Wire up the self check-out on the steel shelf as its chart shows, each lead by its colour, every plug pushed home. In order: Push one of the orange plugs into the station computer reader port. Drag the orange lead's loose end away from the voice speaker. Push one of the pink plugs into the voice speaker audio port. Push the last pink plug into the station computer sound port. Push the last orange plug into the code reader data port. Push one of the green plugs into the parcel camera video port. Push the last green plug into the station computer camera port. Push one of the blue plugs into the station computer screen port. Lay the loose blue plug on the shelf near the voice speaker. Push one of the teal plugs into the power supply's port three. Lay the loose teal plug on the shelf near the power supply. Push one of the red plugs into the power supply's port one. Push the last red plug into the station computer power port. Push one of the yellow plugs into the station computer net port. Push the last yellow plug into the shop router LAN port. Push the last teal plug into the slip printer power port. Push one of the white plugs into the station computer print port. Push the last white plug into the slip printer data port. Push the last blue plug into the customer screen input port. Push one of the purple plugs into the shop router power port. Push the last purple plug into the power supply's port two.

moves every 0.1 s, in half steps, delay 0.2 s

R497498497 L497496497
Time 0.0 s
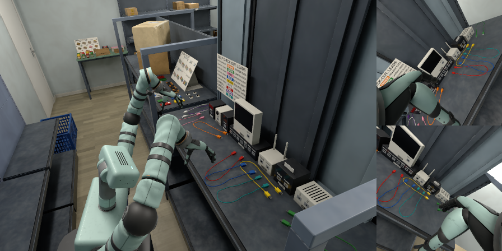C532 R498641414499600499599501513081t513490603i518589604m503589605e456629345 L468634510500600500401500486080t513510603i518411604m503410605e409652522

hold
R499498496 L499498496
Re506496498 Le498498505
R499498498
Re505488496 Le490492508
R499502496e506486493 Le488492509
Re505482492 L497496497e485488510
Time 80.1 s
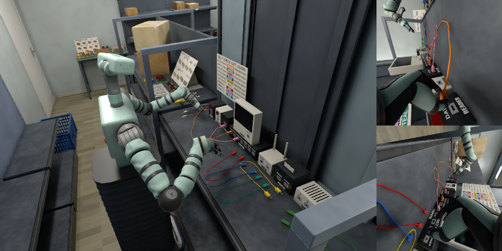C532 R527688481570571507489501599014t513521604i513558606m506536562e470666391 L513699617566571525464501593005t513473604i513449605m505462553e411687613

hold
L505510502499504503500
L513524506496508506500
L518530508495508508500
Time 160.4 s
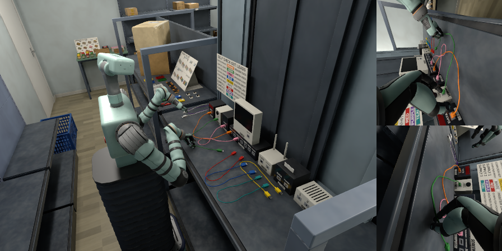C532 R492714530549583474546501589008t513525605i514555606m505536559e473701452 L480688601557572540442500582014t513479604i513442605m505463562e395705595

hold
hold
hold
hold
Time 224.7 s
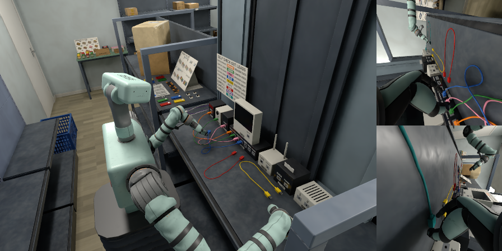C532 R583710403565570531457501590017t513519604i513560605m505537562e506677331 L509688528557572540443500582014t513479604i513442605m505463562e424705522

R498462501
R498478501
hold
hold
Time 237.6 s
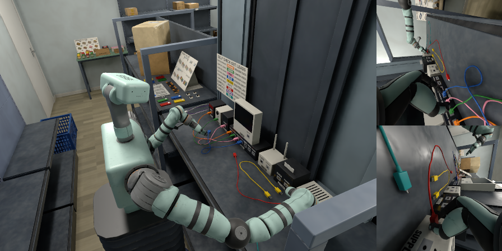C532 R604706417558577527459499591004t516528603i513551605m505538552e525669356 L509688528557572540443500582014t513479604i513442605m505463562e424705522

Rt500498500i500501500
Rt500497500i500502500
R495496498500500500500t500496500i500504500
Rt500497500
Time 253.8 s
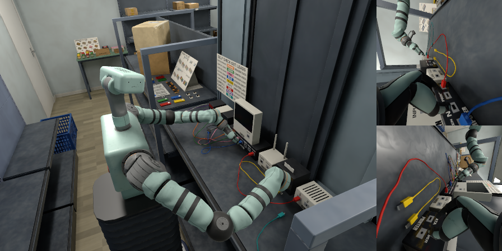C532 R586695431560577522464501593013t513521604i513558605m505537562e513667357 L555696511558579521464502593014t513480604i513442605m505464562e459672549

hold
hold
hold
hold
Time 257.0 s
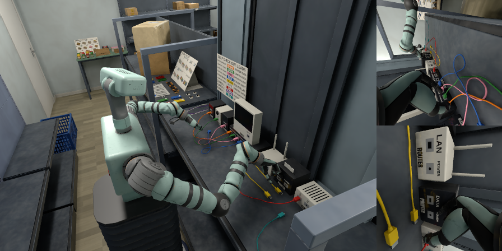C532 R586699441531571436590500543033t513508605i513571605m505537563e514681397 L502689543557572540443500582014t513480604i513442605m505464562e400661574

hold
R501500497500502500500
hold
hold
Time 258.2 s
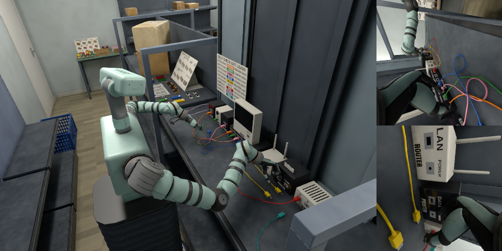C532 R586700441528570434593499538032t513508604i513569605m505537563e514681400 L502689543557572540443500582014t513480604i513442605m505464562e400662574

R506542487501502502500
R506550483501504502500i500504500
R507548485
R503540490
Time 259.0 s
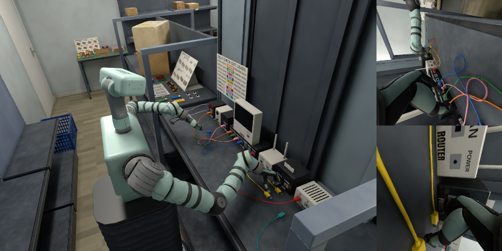C532 R587715438526570433594499535033t513508604i512571605m505537563e512684398 L502689543557572540443500582014t513480604i513442605m505464562e400662574

hold
Rt500503500i501497500
Rt500505500i500495500
Ri500495500
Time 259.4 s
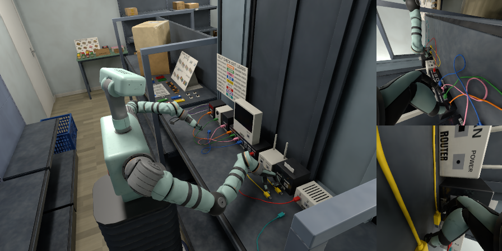C532 R587715438525570434594500535034t513508604i513572605m505537563e512684398 L502689543557572540443500582014t513480604i513442605m505464562e400662574

Rt501505500i500495500
Rt501504500i500495500
Rt501504500i500495500
Rt501504500i500495500
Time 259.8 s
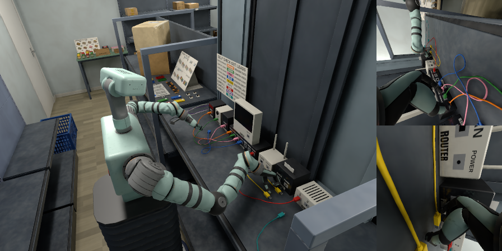C532 R587715439525570434594500535026t512512604i513566605m505537563e512684398 L503689543557572540443500582014t513480604i513442605m505464562e400661574

Rt501504500i500495500
Rt500504500i500495500
Rt500504500i500495500
Rt500505500i500495500
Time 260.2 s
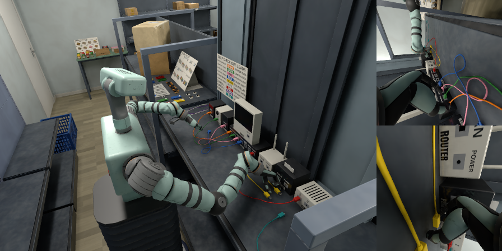C532 R587715438525570434594500535020t512515604i512560605m505537563e512684398 L502689543557572540443500582014t513480604i513442605m505464562e400661574

Rt501505500i501495500
Rt501505500i501494500
Rt501505500i501494500
Rt501505500i501494500
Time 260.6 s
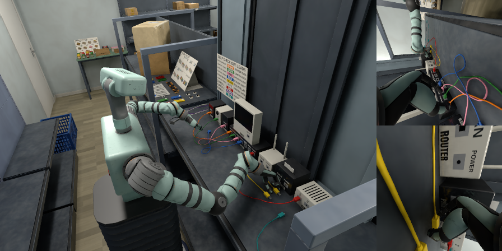C532 R587715439525570434594500535013t512520605i512556606m505537563e512684398 L502689543557572540443500582014t513480604i513442605m505464562e400661574

Rt501505500i501493500
Rt500505500i501493500
Rt500503500
Rt500506498i501491497m500500499
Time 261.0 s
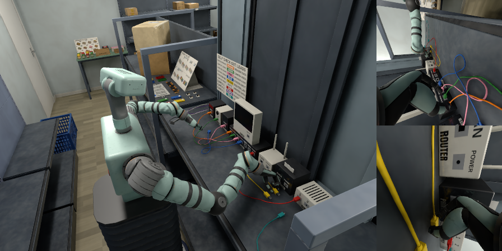C532 R587715439525570434594500535007t513525605i513552606m505537563e512684398 L502689543557572540443500582014t513480604i513442605m505464562e400661574

Rt501512496i502486494m500500497
Rt502517494i504482492
R499500496i503483493m500500497
Rt502517494i503482493m500500497
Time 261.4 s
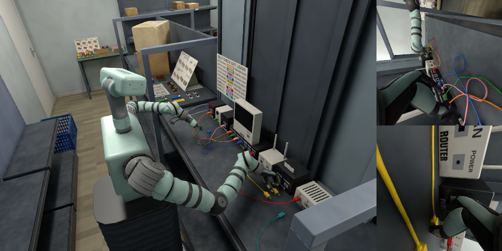C532 R587715439525570434594500535005t513526605i513550606m505537561e512684398 L502689543557572540443500582014t513480604i513442605m505464562e400661574

R497498497
R495486493m500500497
R493474488
R494458483t505514496i496484494m500500497
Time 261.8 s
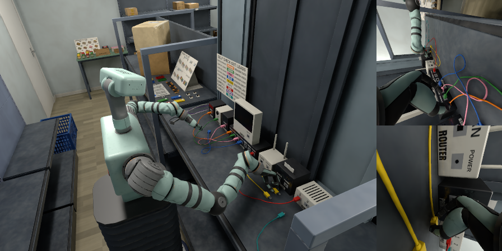C532 R587714438525570434594500535003t511527604i519549606m505537558e512684398 L502689543557572540443500582014t513480604i513442605m505464562e400662574

R490448480498500501500t507508498i495489496
R491440476t508510497i497487495m500500498
R491428471500498500500t507513496m500501498
R492420469500496500500t503516495i502485494e511486479
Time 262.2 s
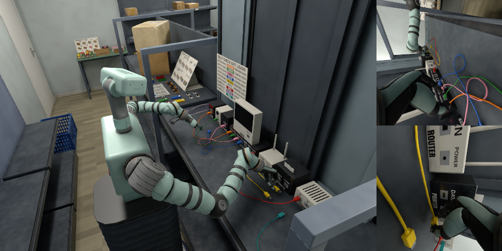C532 R586705435525570433593500536004t513526604i513549606m506537555e512684395 L503689543557572540443500582014t513480604i513442605m505464562e400661574

R492414473497494499500t501517494i502484493
R488408479497492499500t500518494i502483493
R483410494496488500500
R478412509495484498500
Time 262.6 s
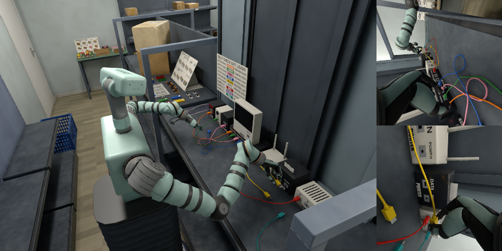C532 R584687429528570434592500540005t516526605i513549606m506538553e514682391 L502689543557572540443500582014t513480604i513442605m505464562e400661574

R469422525495480498500
R464434535495474498500t499517494e511486517
R464448541497470497500e510486509
R466464545497466499500
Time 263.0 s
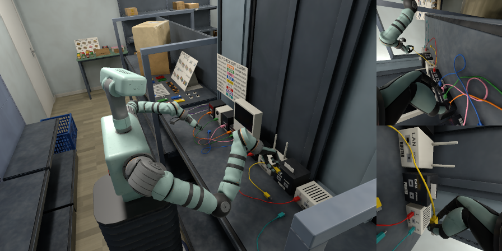C532 R579670433539567437585500552004t516526605i513549606m506538553e516679394 L502689543557572540443500582014t513480604i513442605m505464562e400661574

R467478547497464499500
R467490547499464498500
R465496550500464500500
R466500551500464500500
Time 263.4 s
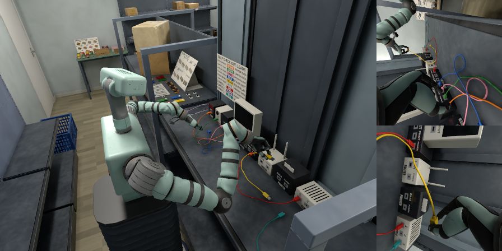C532 R571663445557565450566500575004t515526604i513549606m506538553e517678395 L502689543557572540443500582014t513480604i513442605m505464562e400661574

R465504554500464500500
R466508556500464500500
R466514558500464500500t498517494
R469518559501464502500
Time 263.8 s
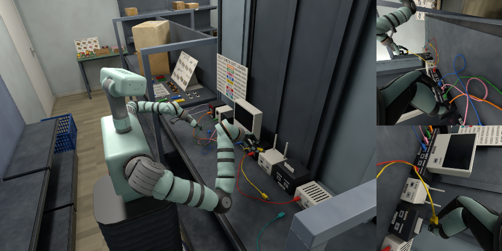C532 R565664456567565464546501589004t515526604i513549606m506538553e517678395 L502689543557572540443500582014t513480604i513442605m505464562e400661574

R470522563503462501500
R469526565503462501500
R470530567501464504500
R469534572501464504500
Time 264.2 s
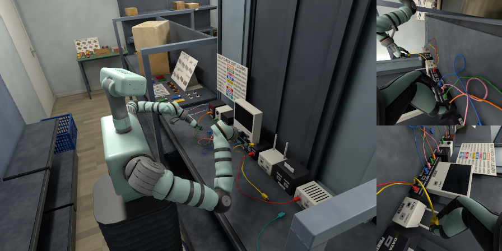C532 R558669473575565486517501599004t512527604i513549606m506538553e516678396 L502689543557572540443500582014t513480604i513442605m505464562e400662574

R471538575501464504500
R473542576501464504500t503516495i503482493
R479546574501464504500
R487550571501466504500
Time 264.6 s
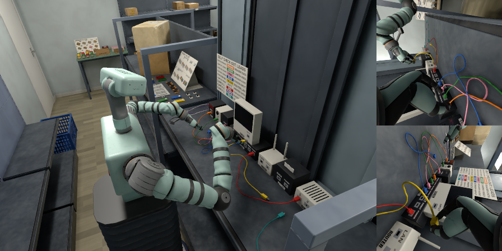C532 R552676488575566504494501600004t511527604i513549606m506538553e516678401 L502689543557572540443500582014t513480604i513442605m505464562e400662574

R498558563500472504500
R510562554500478504500
R516558541501484504500
R517552528501490504500
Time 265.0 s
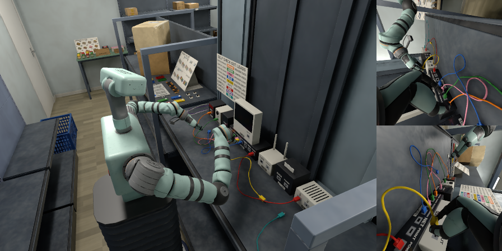C532 R551688504570569520472502596005t512526604i513549606m506538553e515678407 L502689543557572540443500582014t513480604i513442605m505464562e400662574

R515538516501494504500
R511524506
R506510500t503515495i503485494
R501500497500500500500t502510497i501490496
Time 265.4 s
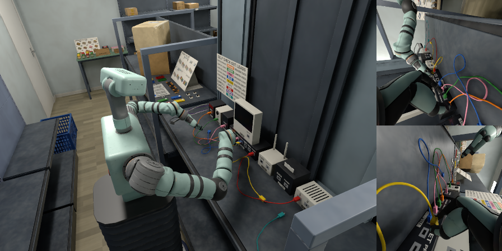C532 R554699511567570525465500594005t512526604i513549606m506538553e514678411 L503689543557572540443500582014t513480604i513442605m505464562e400662574

Rt502509498i500492497
Ri500492497
hold
hold
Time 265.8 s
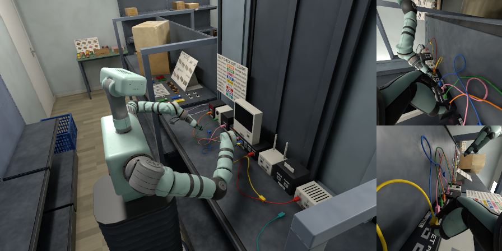C532 R555700511567570525465500594005t513526605i513549606m506538553e514677411 L502689543557572540443500582014t513480604i513442605m505464562e400662574

R499498496
hold
hold
R499496496
hold
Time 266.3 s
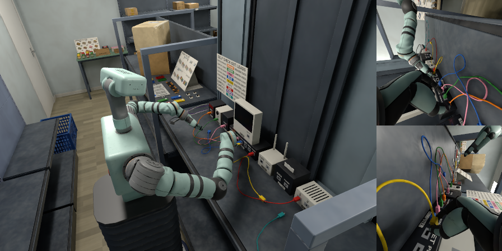C532 R555700511567570525465500594005t513526605i513550606m506538553e514678411 L502689543557572540443500582014t513480604i513442605m505464562e400662574

hold
R494490496500498500500
R488482496501496497500
R481470494501494497500
R474460493501492497500
R467452493503490497500t502510497i502491497
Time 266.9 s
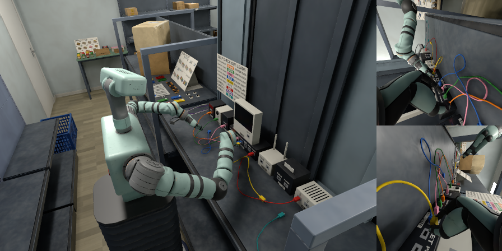C532 R553697511567570526463501593005t513526605i513550606m506538553e515677410 L502689543557572540443500582014t513480604i513442605m505464562e400662574

R464444495504486494500
R461434500504480494500t502512496i502489496
R458428503504476494500t501513496i501487496
R457424506504476494500t502514496i502485495
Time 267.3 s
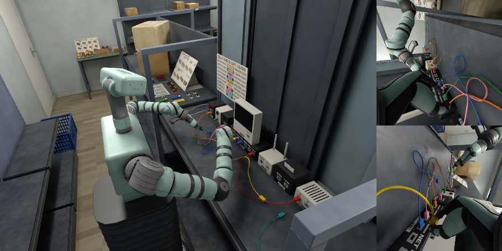C532 R546686510566567534454500589005t513526605i514550606m506538553e517674407 L502689543557572540443500582014t513480604i513442605m505464562e400662574

R458422507504474494500t502516495i502484494
R459420511506472493500t502517494i503482493e513466512
R460420513506472493500e511466517
R460420513506472493500t502515495i503485494
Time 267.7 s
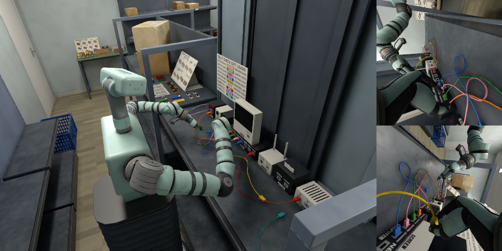C532 R537670513562562548438500579005t513526605i514549606m506538553e521666408 L502689543557572540443500582014t513480604i513442605m505464562e400662574

R459422511506472493500t501513496i502487495
R465430509507476495500t501515495i502485494
R471440507507480495500t501513496i501486495
R480456503506484498500t501508498i501491498
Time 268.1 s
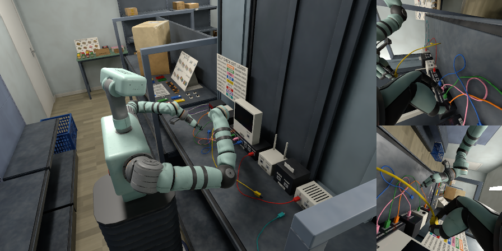C532 R528653517553557563423500564005t513526604i514549606m506538553e523658412 L502689543557572540443500582014t513480604i513442605m505464562e400662574

R489472500504490499500
R493484498i501491497
hold
hold
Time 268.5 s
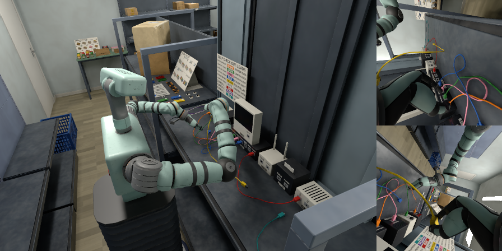C532 R525645518548554570417500556005t513526605i513550607m506538553e524654413 L502689543557572540443500582014t513480604i513442605m505464562e400662574

hold
hold
hold
hold
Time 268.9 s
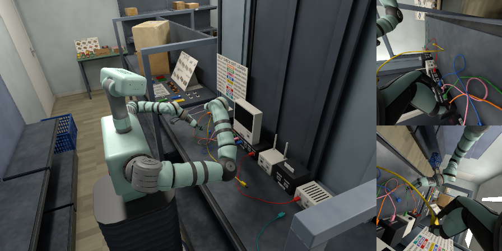C532 R524645518548554570417500556005t513526605i513550606m506538553e524654413 L502689543557572540443500582014t513480604i513442605m505464562e400662574

hold
hold
hold
hold
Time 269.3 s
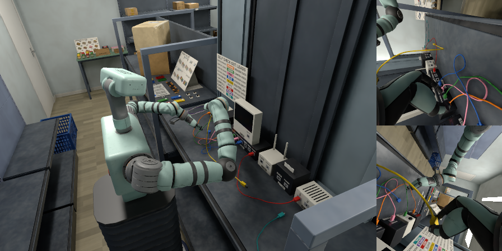C532 R524645518548554570417500556005t513526605i513550606m506538553e524654413 L502689543557572540443500582014t513480604i513442605m505464562e400662574

hold
hold
hold
hold
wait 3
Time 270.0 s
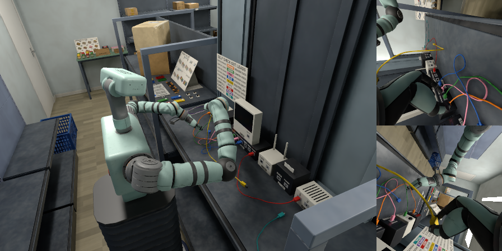C532 R524645518548554570417500556005t513526605i513550606m506538553e524654413 L502689543557572540443500582014t513480604i513442605m505464562e400662574

R500508494498504501500
R503522490497510503500
R502540484495518504500
R503558480493526505500
R504570477494530507500t500510497i502490497e487546483
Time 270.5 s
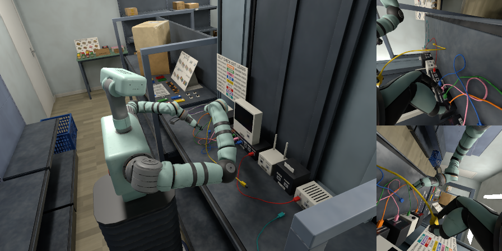C532 R525651517552556565422500563005t513526605i513550606m506538553e523657411 L502689543557572540443500582014t513480604i513442605m505464562e400662574

R506572476494532507500t500511496i502489496e484550487
R514572480492530507500t500513496i502487495e483546489
R524572484494528507500t501514495i502485494e484542491
R534570489496526506500t501513496i502487495e483536494
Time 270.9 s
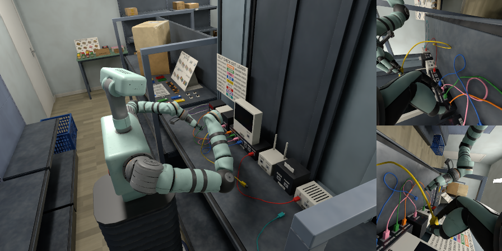C532 R527667512562562548438500579005t513526604i513549606m506538553e520667408 L502689543557572540443500582014t513480604i513442605m505464562e400662574

R542566493497522508500t501509498i502492498e484532498
R549562494496518506500i502491497
R556560496496516506500t501511497i502489497
R559552499497514503500t501513496i502487495
